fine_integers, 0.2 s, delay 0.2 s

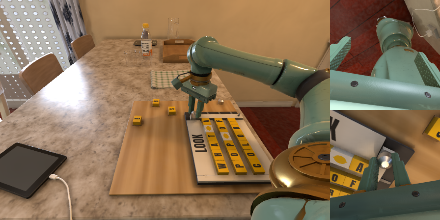R 406 -466 59, 0 1 -100, 100 -7 0, 23. L 320 189 315, 0 0 -100, 0 -100 0, 110. Base. Head -45 36. Camera 154 -62 406, 57 -57 -59, -71 -71 0
40618,-46630,5903,-23008,-21358,-94,2343,32003,18869,31487,-31397,6,24,11000,0,0,0,-7852,6284

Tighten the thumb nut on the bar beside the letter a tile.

40687,-46645,5934,-22564,-21820,-91,4181,32021,18879,31479,-31398,7,24,11000,-5,-6,-5,-7845,6286
